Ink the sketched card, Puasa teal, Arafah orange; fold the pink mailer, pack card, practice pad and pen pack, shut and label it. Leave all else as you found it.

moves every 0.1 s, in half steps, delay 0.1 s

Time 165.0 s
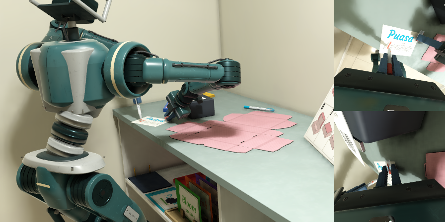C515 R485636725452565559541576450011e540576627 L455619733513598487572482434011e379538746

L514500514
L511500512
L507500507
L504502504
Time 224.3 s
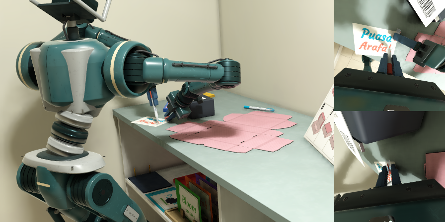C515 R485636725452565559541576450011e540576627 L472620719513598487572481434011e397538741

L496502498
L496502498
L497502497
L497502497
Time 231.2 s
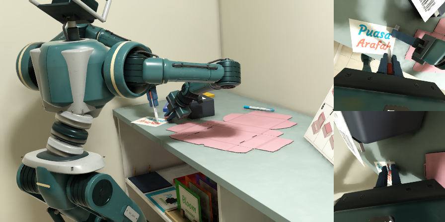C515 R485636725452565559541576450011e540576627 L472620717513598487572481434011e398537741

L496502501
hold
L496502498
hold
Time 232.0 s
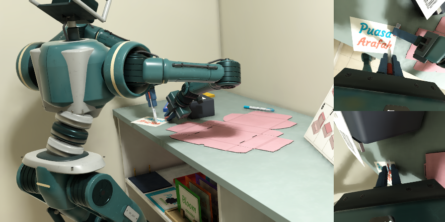C515 R485636725452565559541576450011e540576627 L471620716513598487572482434011e397537741

L499502496
hold
L502502496
L503502494e507494496
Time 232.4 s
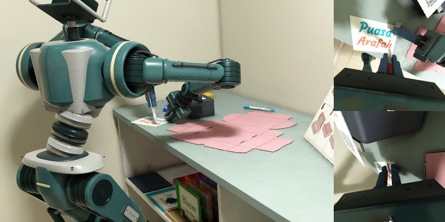C515 R485636725452565559541576450011e540576627 L471620715513598488573482434011e398536741

L503502494
L506502497
hold
hold
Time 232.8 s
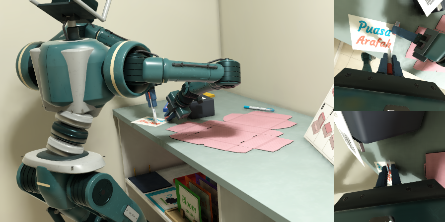C515 R485636725452565559541576450011e540576627 L471620715512598487573482433011e399536740

L503500500
L503496500
L501494504
L500494508
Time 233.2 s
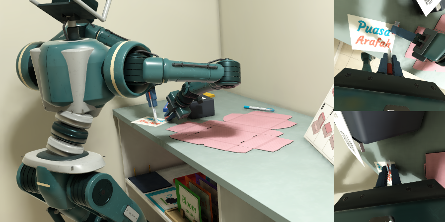C515 R485636725452565559541576450011e540576627 L472620714513598487572482433011e399536740

L497498514
L495500518
L494500522
L492500524
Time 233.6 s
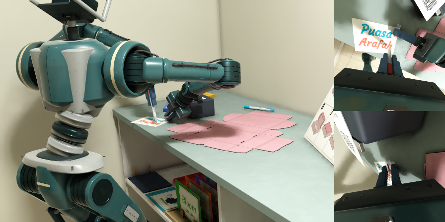C515 R485636725452565559541576450011e540576627 L471619718513598487572482434011e396536741

L492502524
L495502524
L497502523
L495500518
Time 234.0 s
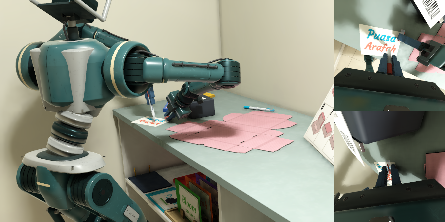C515 R485636725452565559541576450011e540576627 L469619723513598487572482434011e394537743

L495500513
L497500508
L500502506
L501504501
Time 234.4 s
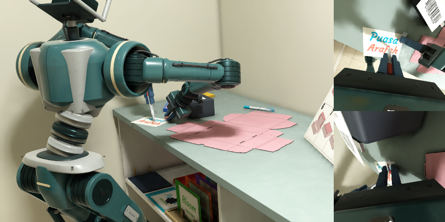C515 R485636725452565559541576450011e540576627 L469619725513598487572482434011e393538743

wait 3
L501502501
hold
L501504501
L501504501
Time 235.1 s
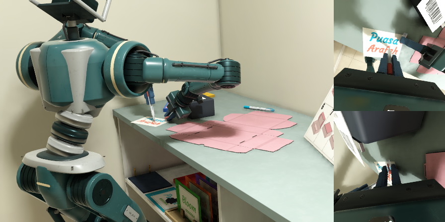C515 R485636725452565559541576450011e540576627 L469620725513598487572482434011e393538743

hold
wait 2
L501502501
L503502503
L504502504
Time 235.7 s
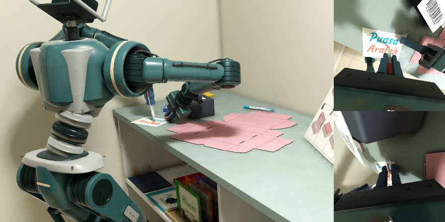C515 R485636725452565559541576450011e540576627 L469620726513598487572482434011e393539743

L503502506
hold
L500502506
L500502506
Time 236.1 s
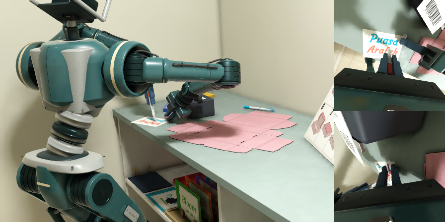C515 R485636725452565559541576450011e540576627 L469620726513598487572481434011e393539743

L498502504
hold
hold
L497502503
hold
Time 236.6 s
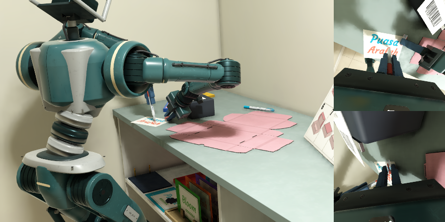C515 R485636725452565559541576450011e540576627 L469620727513598487572481434011e392539744

L497502503
L496502501
hold
hold
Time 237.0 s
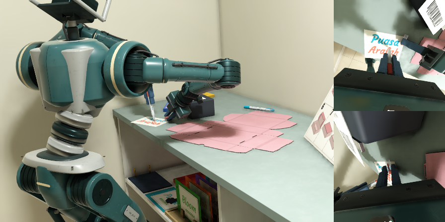C515 R485636725452565559541576450011e540576627 L468620727513598487572481434011e392539744

L500498500
L500494500
L501492501
L501492501
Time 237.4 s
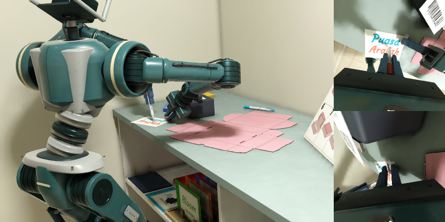C515 R485636725452565559541576450011e540576627 L468620727513598487572482434011e392538744

hold
hold
hold
L501494504e502492496
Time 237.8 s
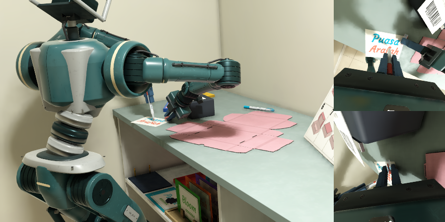C515 R485636725452565559541576450011e540576627 L468619727513598487572482434011e392538744

L503486511
L504478518
L502472523
L502468523
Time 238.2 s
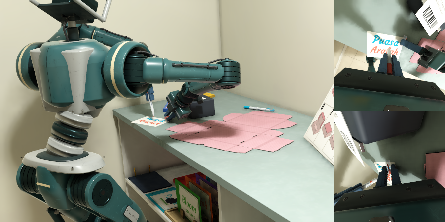C515 R485636725452565559541576450011e540576627 L469615730513598487572482434011e390536743

L502468526
L502470526
L502470523
L502476520
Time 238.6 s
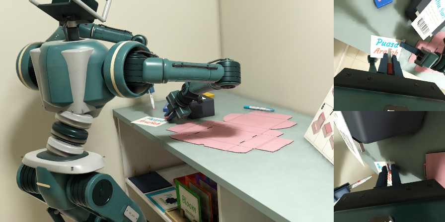C515 R485636725452565559541576450011e540576627 L469608735513598487572482434011e389535743

L502484514
L501492507
hold
hold
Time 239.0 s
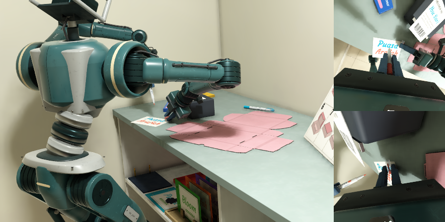C515 R485636725452565559541576450011e540576627 L469605738513598487572482434011e389535743

L497506497
L494512494
L489522488e494498500
L485528481
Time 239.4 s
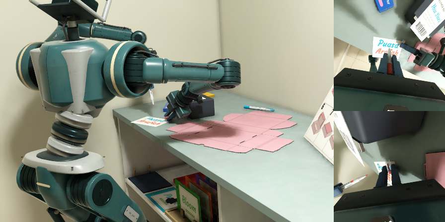C515 R485636725452565559541576450011e540576627 L468607736513598487572482434011e388535743

L482532478
L482534478
L482534478
L484530480
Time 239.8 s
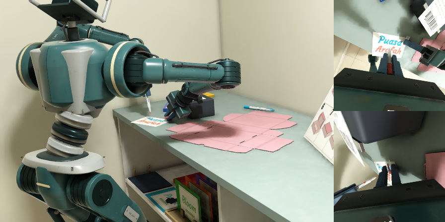C515 R485636725452565559541576450011e540576627 L464614731513598487572482434011e386536744

L486524486
L490516490
L496512496
L500510500
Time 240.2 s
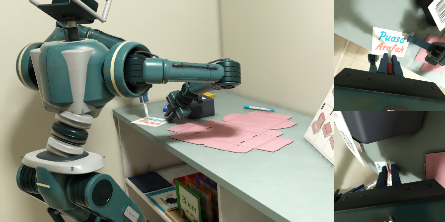C515 R485636725452565559541576450011e540576627 L462618729513598487572482434011e385537745

L501506501
L500504500
hold
hold
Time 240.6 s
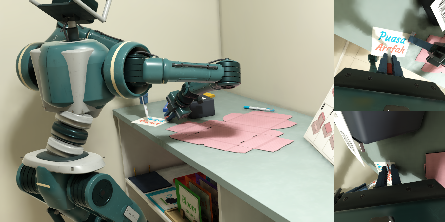C515 R485636725452565559541576450011e540576627 L462619729513598487572482434011e385538745

hold
L500502500
L499506501
L499508501
hold
L500504500
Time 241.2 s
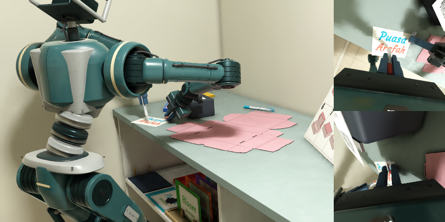C515 R485636725452565559541576450011e540576627 L461620729513598487572482434011e385538745

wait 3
L499504501
L496504501e499494499
L494504503
L493504501
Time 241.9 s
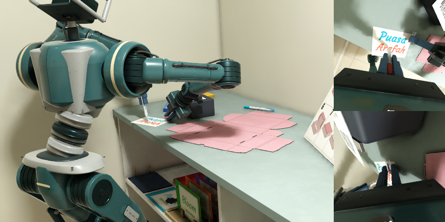C515 R485636725452565559541576450011e540576627 L461620729514598487572481434011e385537745

hold
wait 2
L497502500
L494502500
L494502500
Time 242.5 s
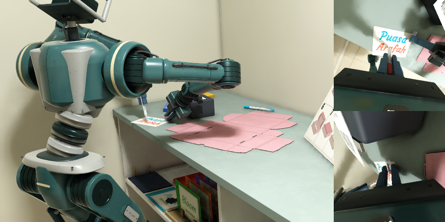C515 R485636725452565559541576450011e540576627 L460620729514598487572481434011e384537745

hold
L497502500
L496502498
L496502498
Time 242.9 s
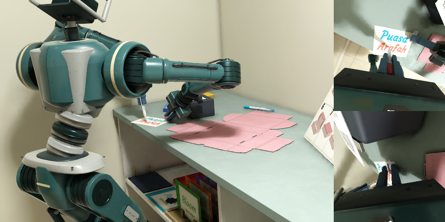C515 R485636725452565559541576450011e540576627 L459620729513598487572481434011e384537745

L496502498
hold
hold
hold
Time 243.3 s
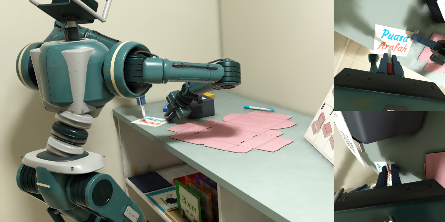C515 R485636725452565559541576450011e540576627 L459620728513598487572481434011e383537745

L500504500
L499504499
hold
L497504497
L496504496
L496504496
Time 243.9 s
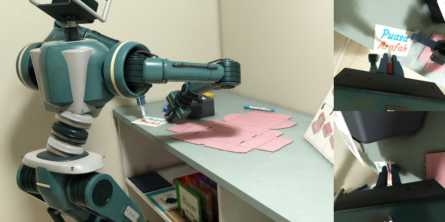C515 R485636725452565559541576450011e540576627 L458620728514598488572481434011e383537745

L497504494
L497504494
L497504494
hold
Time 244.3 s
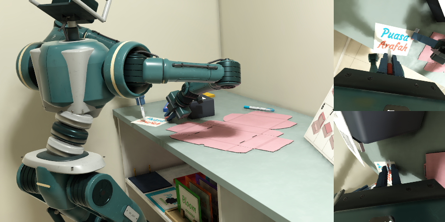C515 R485636725452565559541576450011e540576627 L458620727514598488572482434011e383536745

L497504497
hold
L499500499
L499496499
L503494497
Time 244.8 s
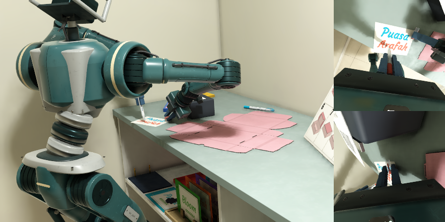C515 R485636725452565559541576450011e540576627 L458620727513598487572482434011e383536745

L506496497
L509498497
L513500496
L516500493
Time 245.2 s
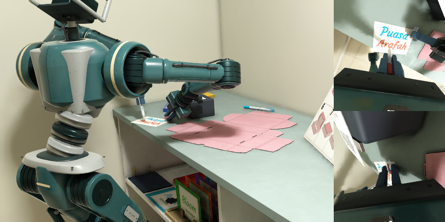C515 R485636725452565559541576450011e540576627 L459619726513598487572482434011e384536745

L519500491
L522500488
L524502488
L524502488
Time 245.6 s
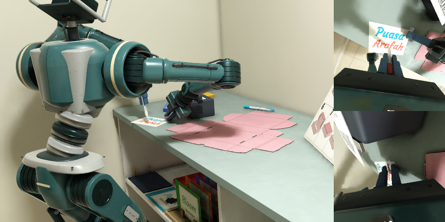C515 R485636725452565559541576450011e540576627 L463619724513598487572482434011e389537744

L524500488e526496492
L524498488e527494491
L524500488
L521502491
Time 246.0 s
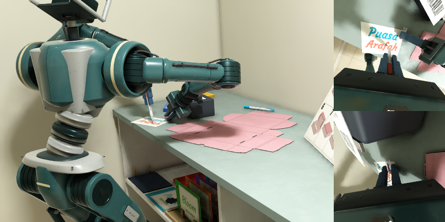C515 R485636725452565559541576450011e540576627 L469619721513598487572482434011e395536742

L519502491
L516500490
L513500493
L507500496
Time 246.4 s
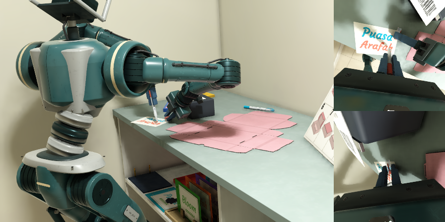C515 R485636725452565559541576450011e540576627 L472619719513598487572482434011e398537741

L504500496
L503502497
L503504500
hold
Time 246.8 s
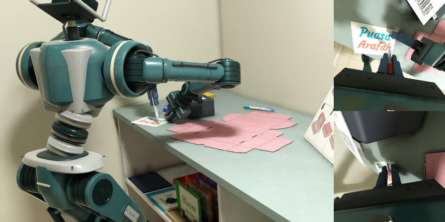C515 R485636725452565559541576450011e540576627 L473620718513598487572482434011e399537741

hold
hold
L500500503
hold
L500502503
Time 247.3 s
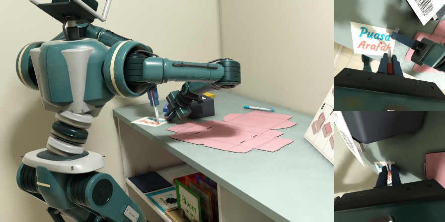C515 R485636725452565559541576450011e540576627 L473620718513598487572482434011e399537741

L499504501
L500504500
hold
L501502501
L503502500
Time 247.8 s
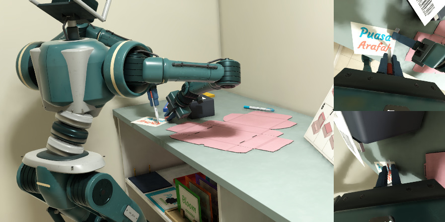C515 R485636725452565559541576450011e540576627 L473620718513598487572482434011e399538741

L506502500
hold
L504502499
L504502499
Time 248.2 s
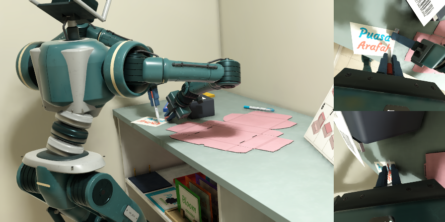C515 R485636725452565559541576450011e540576627 L474620718513598487572482434011e399538741

L504502499
hold
hold
L500502497
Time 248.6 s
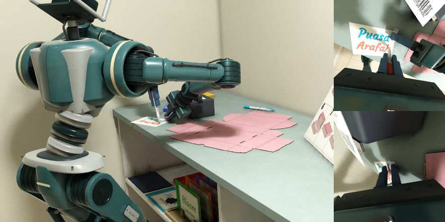C515 R485636725452565559541576450011e540576627 L474620718513598487572482434011e400538741

L499500496
L499500496
L497500497
L496500498
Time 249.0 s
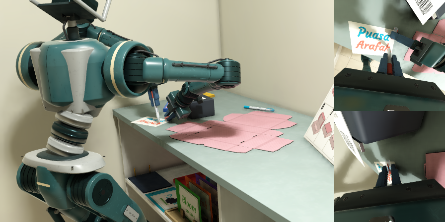C515 R485636725452565559541576450011e540576627 L474620717513598487572482434011e400538741

hold
L499502501
hold
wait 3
L499500499
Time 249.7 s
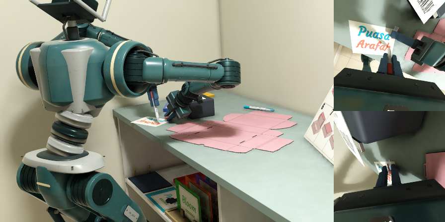C515 R485636725452565559541576450011e540576627 L473620717513598487572482434011e399538741

L497500500
hold
L497502500
hold
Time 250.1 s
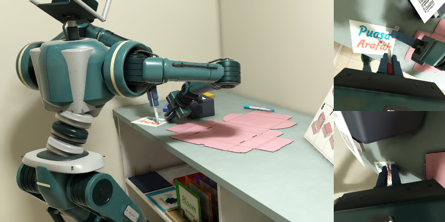C515 R485636725452565559541576450011e540576627 L473620717513598487572482434011e399537741

L496502498
hold
L499502499
L499502499
hold
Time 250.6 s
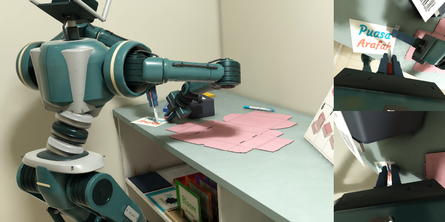C515 R485636725452565559541576450011e540576627 L472620717513598487572482434011e398537741

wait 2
L499502499
L496500498
hold
L497500500
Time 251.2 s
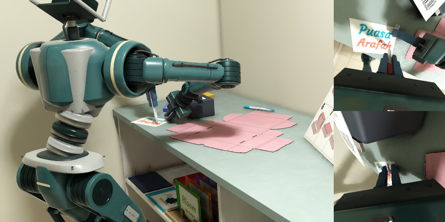C515 R485636725452565559541576450011e540576627 L472620716513598487572482434011e398537741

L499500499
L499500499
hold
hold
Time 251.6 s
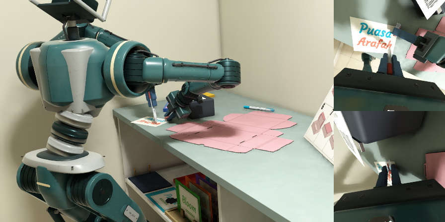C515 R485636725452565559541576450011e540576627 L471620716513598487572482434011e398537741

L501500499
L502500496
L503502494
L504502496
L506500497
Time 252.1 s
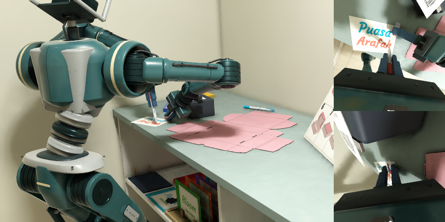C515 R485636725452565559541576450011e540576627 L471620715513598487572482434011e398537741

hold
L501502499
L500502500
L500498500e502492496
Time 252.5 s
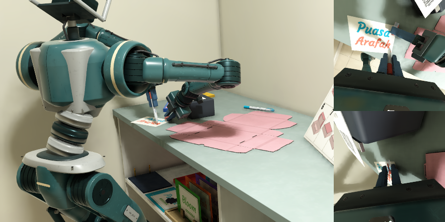C515 R485636725452565559541576450011e540576627 L472620715513598487572482434011e399537741

L500494500
L501492501
L500492503
L500494503
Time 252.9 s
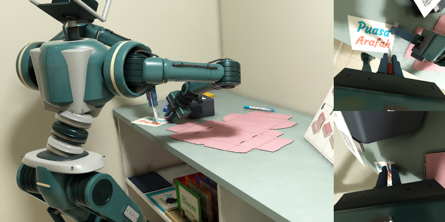C515 R485636725452565559541576450011e540576627 L472619715513598487572482434011e399535740

hold
hold
L500500500
L499500501
L494494508
